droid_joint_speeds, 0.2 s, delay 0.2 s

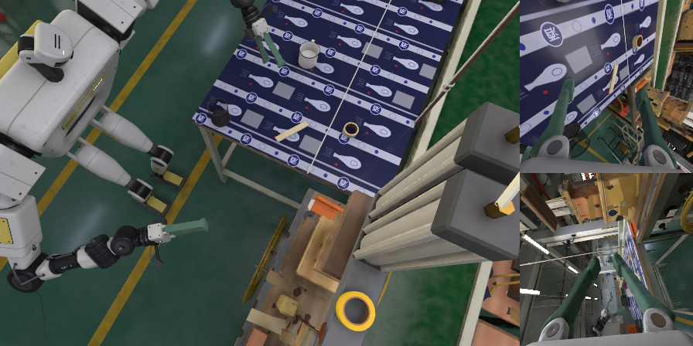R joints 44 43 -27 125 -9 -18 -43, 633 -157 185, 79 61 0, 0 0 -100, 26. L joints 88 94 -49 118 -54 2 -2, 559 511 184, 62 -24 -75, 64 -40 66, 124. Torso joints 411. Camera 890 -232 1223, -16 29 -95, 89 45 -1

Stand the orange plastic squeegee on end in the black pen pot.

[0.00, 0.00, 0.00, 0.00, 0.00, 0.00, 0.00, 0.79, -0.01, -0.22, 0.04, 0.04, 0.08, -0.22, -0.89, 0.00, 0.000]
